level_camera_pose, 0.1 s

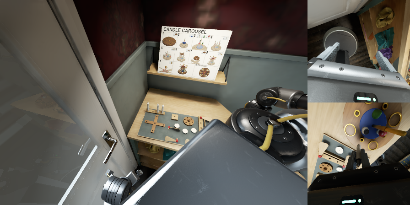R 501 614 345, 0 100 0, 53 0 -85, 14. L -111 689 91, 9 97 24, 72 -23 66, 110. Base. Head -38 47. Camera 749, 0 73 69, 100 0 0
R625653336500600500553500415014 L472672273509597524572477566110 B500500500 E500500

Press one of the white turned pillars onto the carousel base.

R629658335500600500553500415001
